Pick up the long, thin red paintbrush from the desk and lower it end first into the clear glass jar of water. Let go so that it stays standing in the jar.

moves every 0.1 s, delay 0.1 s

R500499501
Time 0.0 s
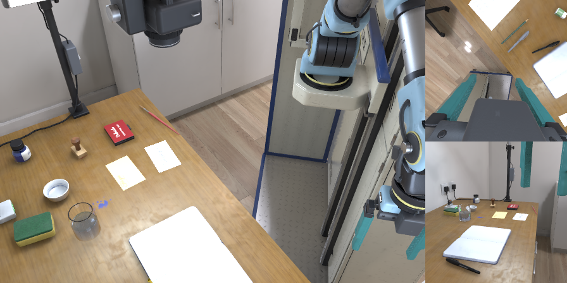C544 R575650341500600500402500522080e574544421

R496500505499502500500
R489502513499505500500
R481503522498509501500
R475505529497512501500
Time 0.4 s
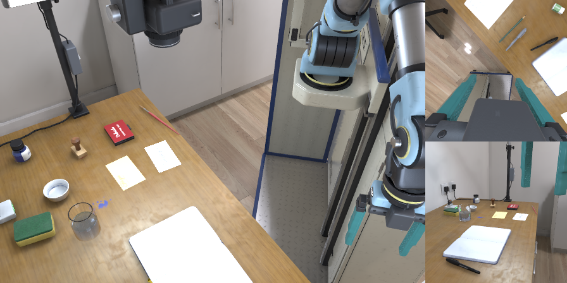C544 R570651346499600499404500529080e573541425

R471505536497514501500
R467507540497515501500
R466507541496516502500
R465507542497516502500
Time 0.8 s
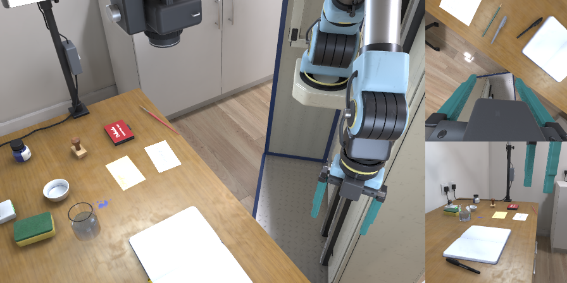C544 R557654362496600493413500550080e572535437

R466507542497516502500
R466508542497516503500
R466508543497516503500
R467508543498516503495
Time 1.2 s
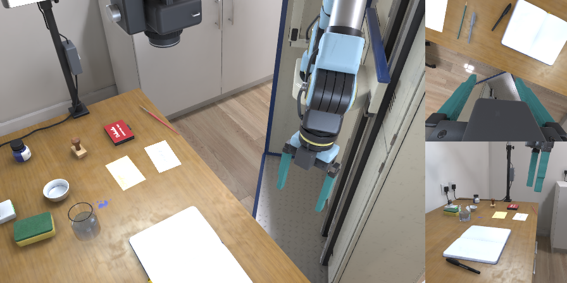C544 R542657381491599490428500570080e571531447

R467508543498516503500
R467509543498516503494
R466509543498516503500
R467509544498516504495
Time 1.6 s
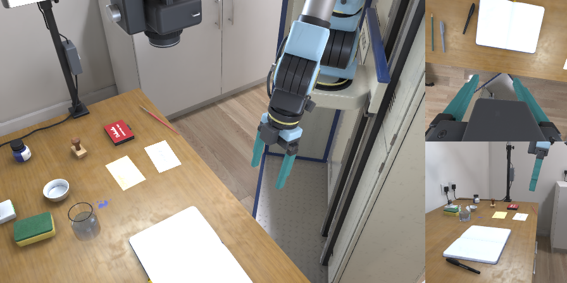C544 R528662400484598490447501585070e569529454

R468509545499516504500
R468509544499516504494
R468510544499516504500
R468510545499516504494
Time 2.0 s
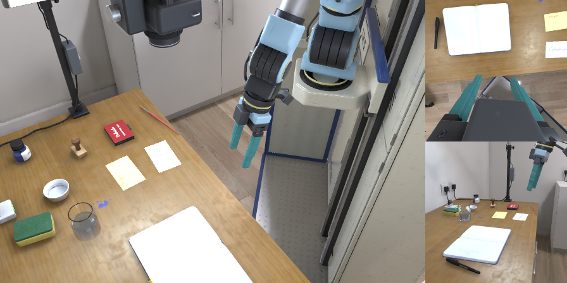C544 R514666419477597492469500595059e567529456

R468511545499516504500
R469511545500516504494
R470512545500516504500
R470512545500516505495
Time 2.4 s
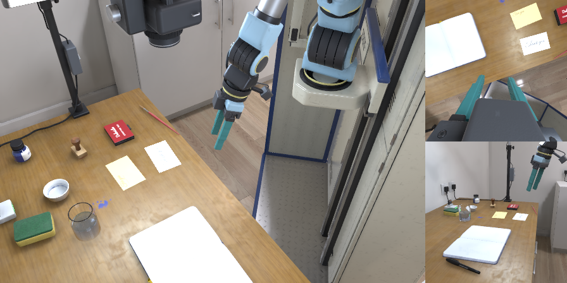C544 R500671439470595497493500600047e559531454

R469512546500516505500
R470513546501516504495
R471514546501516504500
R472515546501516504497
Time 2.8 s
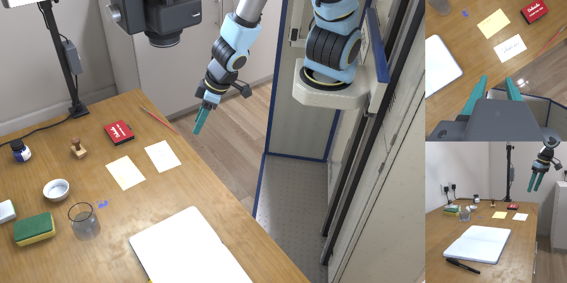C544 R487677459465593506517500598037e547535451

R472515546501516504500
R472516546502516504500
R473517546502515504500
R474519545502515504500
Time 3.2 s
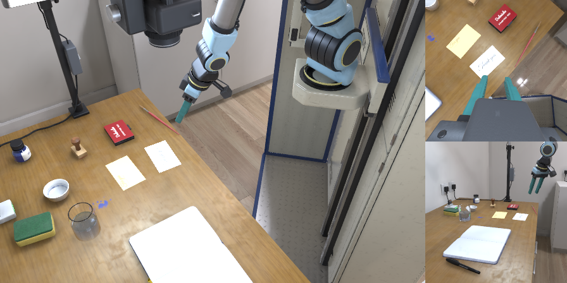C544 R475684480462591517540500592034e530544451

R475521545502515504500
R475523544502515504497
R477525542502515503497
R479529540502514503500
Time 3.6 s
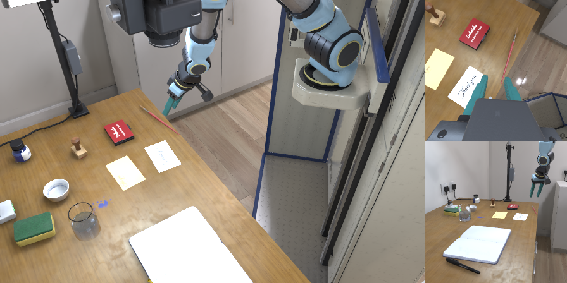C544 R465695499463589528560500580031e513556453

R483530533502511503500
R487529525502509502500
R491525517501506501500
R495519509500503501500
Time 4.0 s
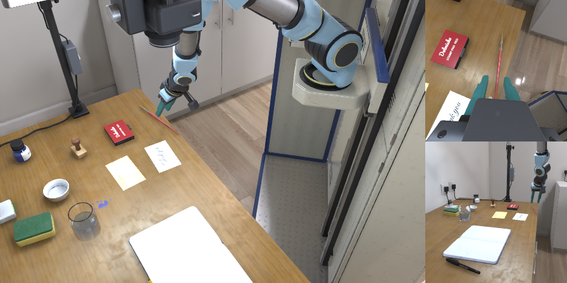C544 R458708511465587535570500571031e500571455

R499510505
R500504501
hold
hold
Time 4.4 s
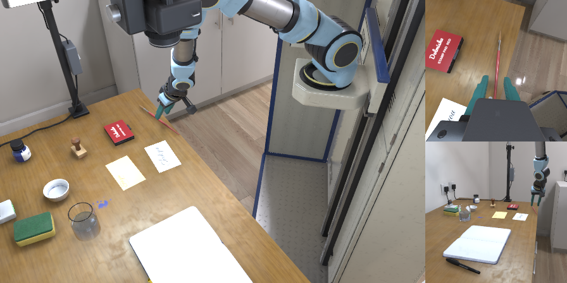C544 R458711512465587535571500570031e498574455

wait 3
R501498500
hold
hold
R500500500
R499505502501501500500
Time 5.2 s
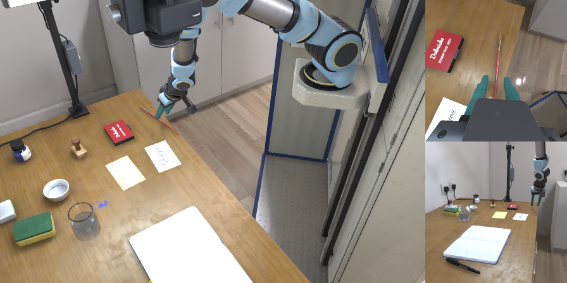C544 R458710512465587535571500570031e499574455

R499511504
R500516504
R500517503500500500493
R500515501
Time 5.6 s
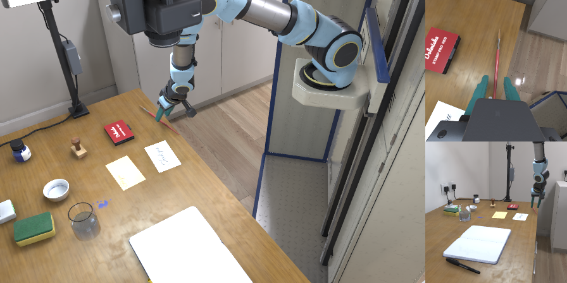C544 R458716513465586536572500570031e495580455

R500509500e496510496
R501504500
hold
hold
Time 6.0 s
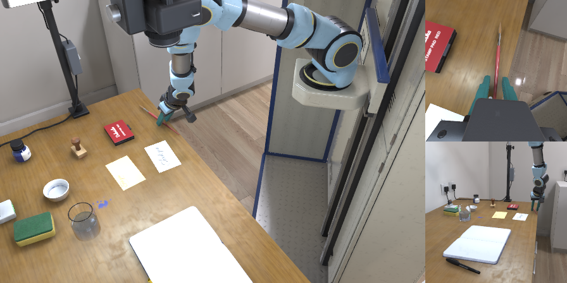C544 R458720513465586536572500570024e494583454

R500499500500500500476
hold
hold
hold
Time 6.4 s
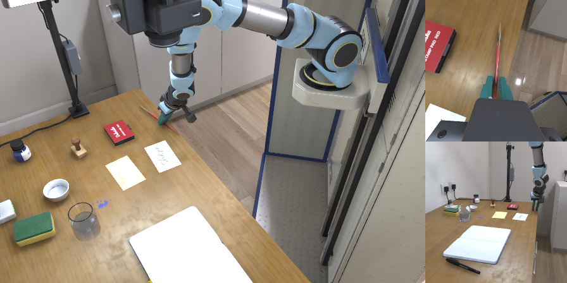C544 R457720513465586536572500570006e494583454

hold
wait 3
R500493499
R500484498499501500500
R499474495498502498500
